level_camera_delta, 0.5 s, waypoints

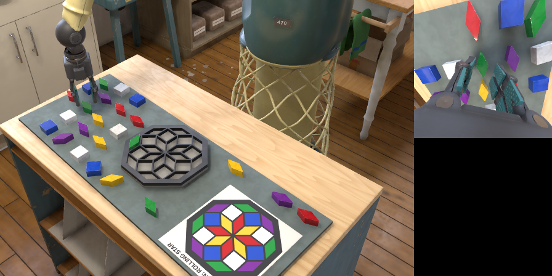R -407 916 1251, 1 100 0, 96 -1 29, 42. Base. Camera 987, -1 66 75, 100 1 0

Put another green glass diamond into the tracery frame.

R497505503501499500500 B500500500
